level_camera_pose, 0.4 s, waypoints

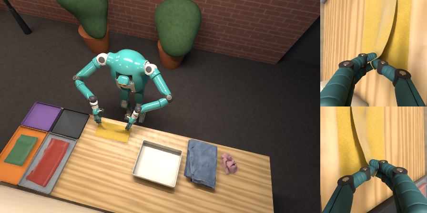R -507 1602 696, 20 74 -65, -18 -62 -76, 0, tips 0 -4 146, 12 0 146, -12 5 147. L -231 1599 631, -46 73 -49, 18 62 76, 0, tips 0 4 145, 12 -2 146, -12 -5 147. Base. Camera 2483, 5 87 48, 100 -5 0
R373900424520574435482438424000t500500500i500500500m500500500 L442900408454573451518562576000t500500500i500500500m500500500 B500500500

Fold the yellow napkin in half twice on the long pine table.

R374903427t500527482i500482489m500477488 L443903411t500474483i500520488m500523487
